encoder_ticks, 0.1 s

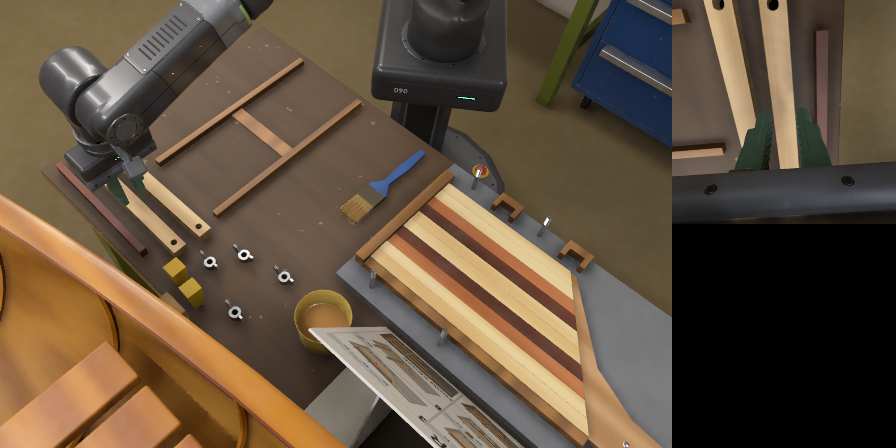R joints 38 59 49 0 72 -92, 548 -469 67, 1 0 -100, 80 -59 0, 21. Torso joints 447. Base. Camera 1040 -97 846, -52 -6 -85, -14 99 2
2485,2722,2601,2052,2865,1000,21,447,0,0,2048

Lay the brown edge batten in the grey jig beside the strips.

2514,2787,2495,2050,2909,973,21,447,0,0,2048
